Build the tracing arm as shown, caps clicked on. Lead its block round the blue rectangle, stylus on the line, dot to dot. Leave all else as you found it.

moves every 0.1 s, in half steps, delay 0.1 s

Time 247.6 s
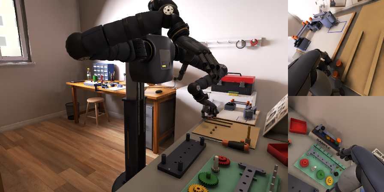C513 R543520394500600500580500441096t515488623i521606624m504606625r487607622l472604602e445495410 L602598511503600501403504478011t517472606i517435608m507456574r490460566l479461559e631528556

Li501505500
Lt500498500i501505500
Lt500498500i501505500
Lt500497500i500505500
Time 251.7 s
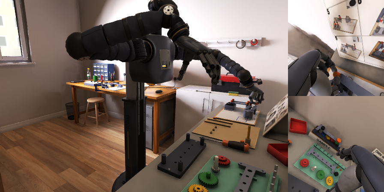C513 R543520394500600500580500441096t515488623i521606624m504606625r487607622l472604602e445494410 L682580528503600501403503477003t517467606i518442608m507455563r490457556l478458551e635503594

hold
L498498499500502500500
hold
hold
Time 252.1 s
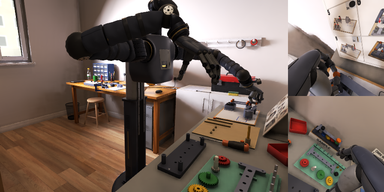C513 R543520394500600500580500441096t515488623i521606624m504606625r487607622l472604602e445494410 L681580528504600501403504477003t517467606i518442608m507455563r490457556l478458551e635503594

L502500501
L502502501500498500500
L500508500
L500512500
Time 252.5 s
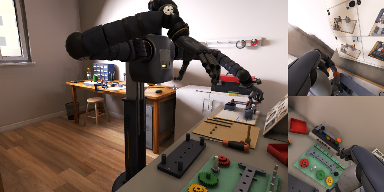C513 R543520394500600500580500441096t515488623i521606624m504606625r487607622l472604602e445494410 L681581528504600501403504477003t517467606i518442608m507455563r490457556l478458551e635503594

L500508500
hold
hold
L499500502t500498499i501504498
Lt500499499i500502499
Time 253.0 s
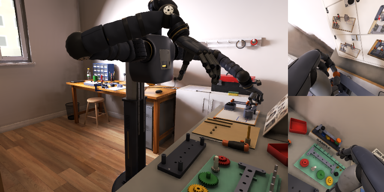C513 R543520394500600500580500441096t515488623i521606624m504606625r487607622l472604602e445494410 L681582528504600501403504477003t517467606i518442608m507455563r490457556l478458551e635504594

Lt500501500i500499500
Lt500503501i500498500
Lt500504501i500497500
Lt500505500i500496500
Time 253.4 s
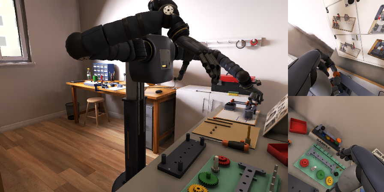C513 R543520394500600500580500441096t515488623i521606624m504606625r487607622l472604602e445494410 L681582528504600501403504477006t517469607i518440609m507455563r490457556l478458551e635504594

Lt500506499i499492499m500501505r500502504l501502503
Lt500504499m500502507r500501503l500501503
Li499496499m500502508r500502507l501502505
Lm499500506r500501504l500501503
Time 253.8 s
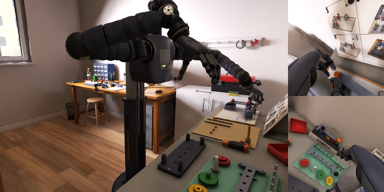C513 R543520394500600500580500441096t515488623i521606624m504606625r487607622l472604602e445494410 L681582528504600501403504477015t517475606i518432608m507457568r490458559l478459554e635504594

Lm499499504r500500504
L502498501r500500502l500500502
L502496501m500500502r500500502
L500486500r500500502
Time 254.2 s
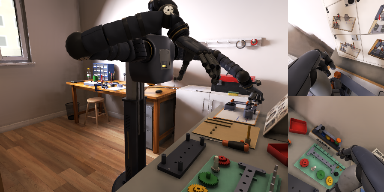C513 R543520394500600500580500441096t515488623i521606624m504606625r487607622l472604602e445494410 L681581528504600501403504477016t518475606i517432608m506456573r490459564l478460557e635503594

L502478501r500500502l500500502
L521482506r500501501
L535492507499502502500r500501501
L526506505l501501501
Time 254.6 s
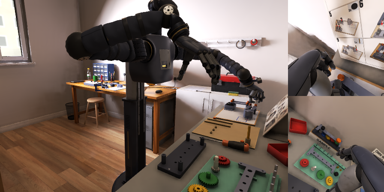C513 R542520394500600500580500441096t515488623i521606624m504606625r487607622l472604602e445494410 L684578529504600501403504477015t518475606i517432608m506457574r490459566l478460559e635502595

L509516502
L498518499
L497516498
L497518498t500500501
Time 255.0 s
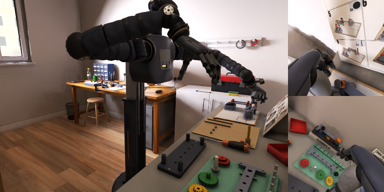C513 R543520394500600500580500441096t515488623i521606624m504606625r487607622l472604602e445494410 L686580529503600500403503478015t517474605i517432608m506457574r490460566l479461560e635503594

L497520498
hold
Lt502502503
Lt502503504
hold
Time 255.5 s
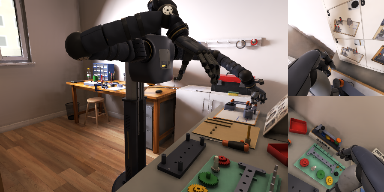C513 R542520394500600500580500441096t515488623i521606624m504606625r487607622l472604602e445494410 L686581528504600500403503478013t516472604i517432608m506457574r490460566l479461560e635504594

L500514503t503504505
L500498503e501492498
L496482499t503505505e500484503
L471472488501506498500t502504504
L443470476501516498500t499500500
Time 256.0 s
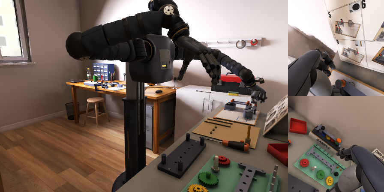C513 R543520394500600500580500441096t515488623i521606624m504606625r487607622l472604602e445494410 L683578527503600500402503480017t519476609i517432608m506457574r490460566l479461560e635502595

L415474463500524500500t499498498
L398484452500528500500t498498497e501496498
L391498452500532500500e504498485
L389506457502532501500e505500484
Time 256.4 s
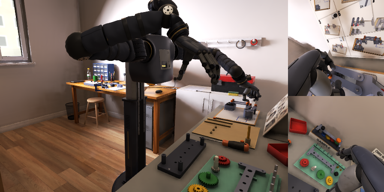C513 R542520394500600500580500441096t515488623i521606624m504606625r487607622l472604602e445495410 L665574519504600500400504497016t517475607i517432608m506457574r490460566l479461560e635501596

L384510467500530503500
L379514470499530502500
L378520475500530500500
L380528476500528500500e508524453
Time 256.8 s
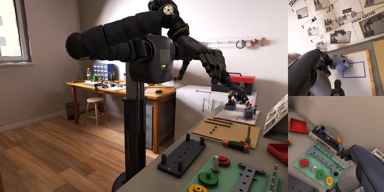C513 R542520394500600500580500441096t515488623i521606624m504606625r487607622l472604602e445495410 L640576511504600499402504521015t517475606i517432608m506457574r490460566l479461560e636503592

L382534480499528502500e506528446
L388536485500526503500
L409542493502520501500
L436548498500516500500
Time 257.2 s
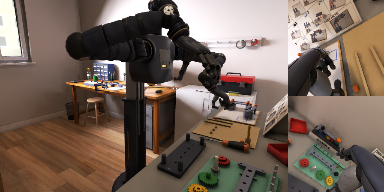C513 R543520394500600500580500441096t515488623i521606624m504606625r487607622l472604602e445495410 L614584507503600499408504540015t517475606i517432608m506457574r490460566l479461560e637510580

L467548500
L492540501e497518490
L499522502
L501506498500502500500
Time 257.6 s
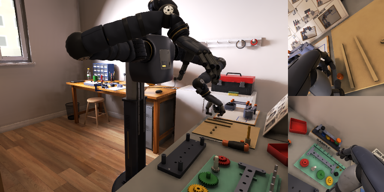C513 R543520394500600500580500441096t515488623i521606624m504606625r487607622l472604602e445495410 L608593507503600498411504545015t517475606i517432608m506457574r490460566l479461560e636518575

hold
hold
L500510503
L501520506
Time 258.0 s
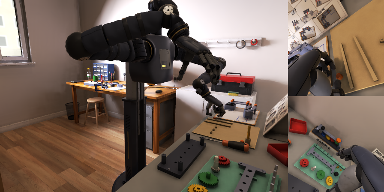C513 R542520394500600500580500441096t515488623i521606624m504606625r487607622l472604602e445495410 L608594507503600498411504546015t517475606i517432608m506457574r490460566l479461560e636518575

L500520503
L500516500
hold
L500502500
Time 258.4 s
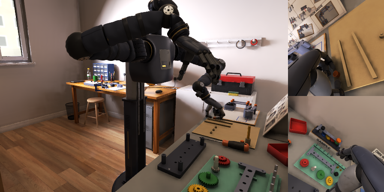C513 R543520394500600500580500441096t515488623i521606624m504606625r487607622l472604602e445495410 L608598508503600499411503545015t517475606i517432608m506457574r490460566l479461560e635520575

L500500500
hold
Lt500496500i500504500
Li500505500
hold
Lt501497500i501505500
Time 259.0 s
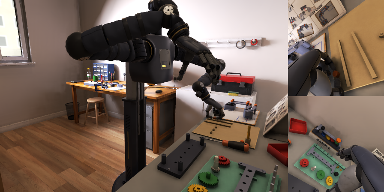C513 R543520394500600500580500441096t515488623i521606624m504606625r487607622l472604602e445495410 L608598508503600498411504546010t517471606i518436608m506457574r490460566l479461560e635520575

Li501505500
hold
Lt500498500i500505500
Lt499497500i500505500
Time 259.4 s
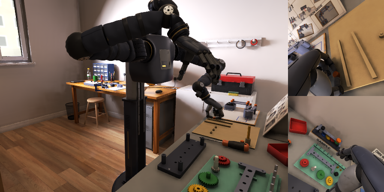C513 R543520394500600500580500441096t515488623i521606624m504606625r487607622l472604602e445495410 L608598508503600498411504546006t518469607i518440608m506457574r490460566l479461560e635520575

Lt500498500i500501500
Lt500499499i500502499m500500499l500500499
Lt501497497i501504497m500500497r500500497l500500498
Ll501500497
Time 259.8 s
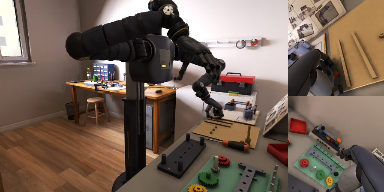C513 R543520394500600500580500441096t515488623i521606624m504606625r487607622l472604602e445495410 L608598508503600498411504546004t517468607i518441608m506457574r490460566l479461559e635520575

Lt500495498i501506497m500500497r500500497
Lm500500497r500500497l501499497
Lt500497499m500500497r500500497
L500498500m500500497r500500497l500500498
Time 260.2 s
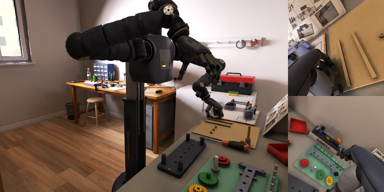C513 R543520394500600500580500441096t515488623i521606624m504606625r487607622l472604602e445495410 L608598508503600498411504546003t518467606i518442608m506457569r490460561l479460555e635520575

L500488500m500500497r500500497l500500498
L503474500
L518460496500504500500m500500497r500499497l500499498
L539450492500508500500e511448529
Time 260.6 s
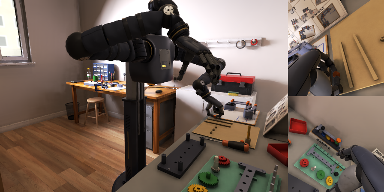C513 R543520394500600500580500441096t515488623i521606624m504606625r487607622l472604602e445495410 L609594507503600498411504546003t518467606i518442608m506457567r491460559l479460554e635519575

L568448487500518500500e509430547
L596452483502528501500m500499498r499499499l500499499e501428564
L611454484500532503500e494434574
L614456489499536502500e489442567
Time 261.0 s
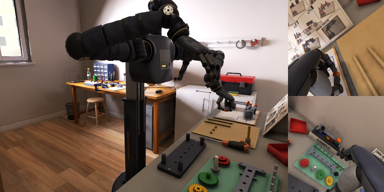C513 R543520394500600500580500441096t515488623i521606624m504606625r487607622l472604602e445495410 L629582504502600499422502562003t518467606i518442608m506456564r490459557l478459552e636502589

Re500500500 L613462504498542499500m500499499r500499499l500499499e484448563
L607468519500546500500e482454557
L590478534500544500500e479478557
L571490545498538499500e481486544
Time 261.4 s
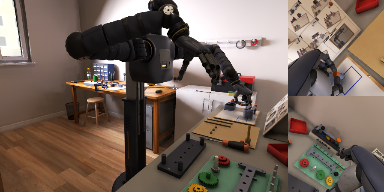C513 R542520394500600500580500441096t515488623i521606624m504606625r487607622l472604602e445495410 L652575508501600498446502584004t518467606i518442608m506455563r490458556l478458551e632493602

L551504542498530499500e487494530
L534516528498520499500e493504515
L515526517500510500500e498518506
L504520505e499518504
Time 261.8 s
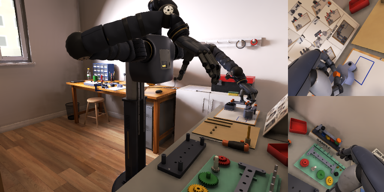C513 R542520394500600500580500441096t515488623i521606624m504606625r487607622l472604602e445494410 L660577514501600497459503591004t518467606i518442608m506455563r490458556l478458551e631492606

L499512502e501514498
hold
hold
hold
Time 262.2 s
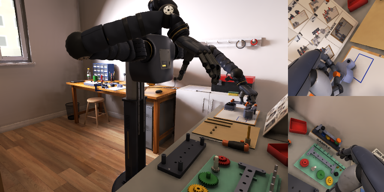C513 R543520394500600500580500441096t515488623i521606624m504606625r487607622l472604602e445494410 L660579515501600497460503592004t518467606i518442608m506455563r490458556l478458551e631495606

L501500496
L501502496500502500500
L500502497
hold
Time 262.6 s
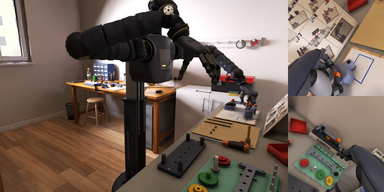C513 R543520394500600500580500441096t515488623i521606624m504606625r487607622l472604602e445494410 L660580514501600497461503592004t518467606i518442608m506455563r490458556l478458551e631495606

hold
L500502500
L499508502
L499512502
L499514502
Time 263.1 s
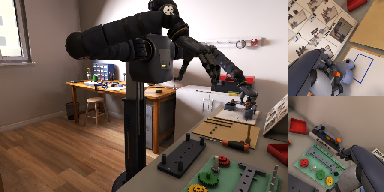C513 R543520394500600500580500441096t515488623i521606624m504606625r487607622l472604602e445494410 L660581514501600497461503592004t518467606i518442608m506455563r490458556l478458551e631495605

L499510502499500502500
hold
L500500500
hold
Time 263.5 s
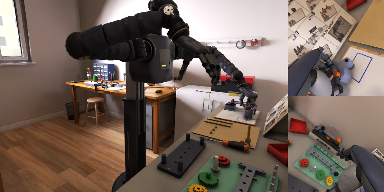C513 R543520394500600500580500441096t515488623i521606624m504606625r487607622l472604602e445494410 L660583514500600497461503592004t518467606i518442608m506455563r490458556l478458551e631496605

Li501504498r500499500
Lt500499499i500502499
L500500500t500501500i500499500r500501500
Lt500503501i500498500r500501500
Lt500504501i500497500
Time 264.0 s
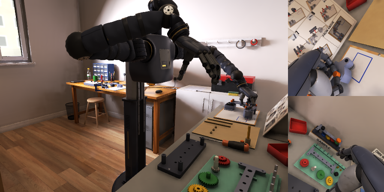C513 R543520394500600500580500441096t515488623i521606624m504606625r487607622l472604602e445494410 L660583514500600497461503592006t518468607i518440608m506455563r490458556l478458551e631496605

Lt500505500i500496500
Lt499506499i499492499m500501505r500500503l500502504
Lt499503499m500502507r500501503l500501503
Li499496500m500501508r500501507l501502506
